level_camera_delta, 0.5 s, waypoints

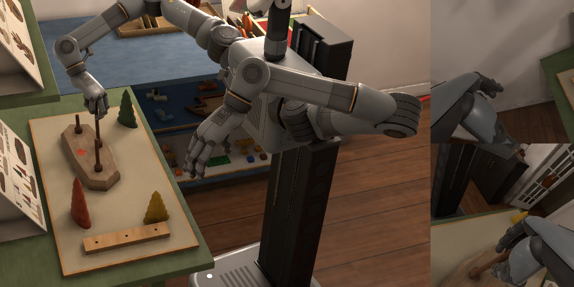R -318 1115 1650, 0 100 -1, 76 0 -65, 18, tips 17 28 123, 25 63 124, 6 61 124, -13 41 59. L 31 880 1131, 0 100 0, 72 0 69, 96, tips 17 13 122, 29 -106 123, 6 -107 125, -18 -107 121. Camera 1297, 3 59 80, 100 -5 0

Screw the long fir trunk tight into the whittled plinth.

R501501502501375501499t500501500i500501500m500502501r500499507 L500500500500500500500
